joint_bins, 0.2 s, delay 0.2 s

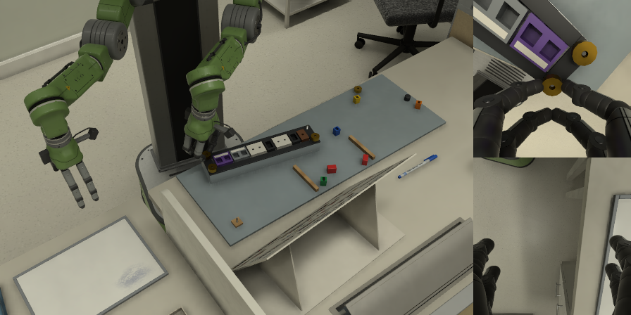R joints 35 -24 81 47 133 131 82, 407 -428 92, 0 0 -100, 97 25 0, 126, tips 18 -74 147, 18 74 147, -18 74 147, -18 -74 147. L joints -38 -4 57 52 58 -134 -142, 408 -98 68, -11 -8 -99, 62 -78 0, 17, tips 19 16 146, 18 -17 146, -18 -6 144, -18 6 144. Torso joints 684. Base. Camera 1370 -361 1129, -63 24 -74, 37 93 -2

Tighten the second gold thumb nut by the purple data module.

128 128 128 128 128 128 128 255 128 128 128 128 128 128 128 128 128 128 128 128 129 120 138 125 120 145 182 43 128 130 128 128 127 128 128 127 128 128 129 128 128 128 128 128
